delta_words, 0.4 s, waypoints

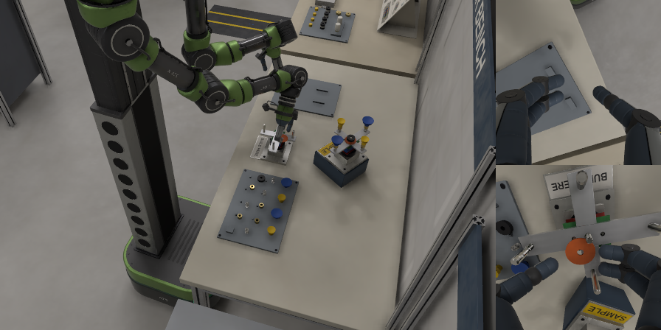R 137 1264 1212, 0 100 0, 36 0 93, 45, tips 0 -32 130, 12 31 130, -12 30 131. L 99 1254 1575, 0 100 0, -67 0 75, 36, tips 0 27 145, 12 -26 147, -12 -26 146. Base. Camera 1374, 1 76 65, 100 -1 0

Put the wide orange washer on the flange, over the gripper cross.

R down 15 away 2 tipaway 0 open 1t500500500i500500500m500501500 L right 0 close 1t500500500i500500500m500500500 B500500500
